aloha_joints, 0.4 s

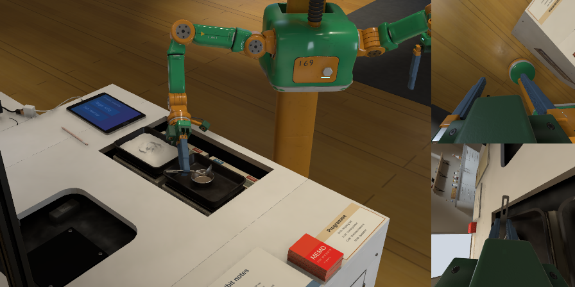R joints 14 106 -71 105 86 31 80, 378 -400 41, 88 8 -47, -43 -30 -85, 13. L joints 142 45 -112 74 -59 115 -151, 346 251 278, 0 0 -100, 0 -100 0, 80. Torso joints 642. Camera 1636 -382 953, -83 4 -55, 5 100 0
[2.484, 0.782, -1.958, 1.293, -1.034, 2.015, -2.635, 1.00, 0.236, 1.844, -1.242, 1.840, 1.509, 0.535, 1.389, 0.16, 0.642]

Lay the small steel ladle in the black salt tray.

[2.484, 0.782, -1.958, 1.293, -1.034, 2.015, -2.635, 1.00, 0.200, 1.796, -1.254, 1.736, 1.353, 0.649, 1.618, 0.10, 0.642]
